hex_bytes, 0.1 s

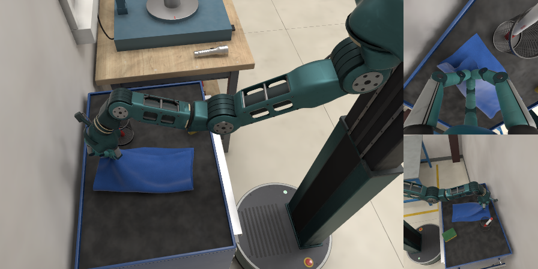R -288 826 501, -9 99 9, 91 5 41, 0, tips 0 -9 148, 7 4 148, -7 4 148. Camera 927, 0 82 57, 100 0 0

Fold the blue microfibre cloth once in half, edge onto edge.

83C7F88447EF8C0810DF4800800800800800800800800800
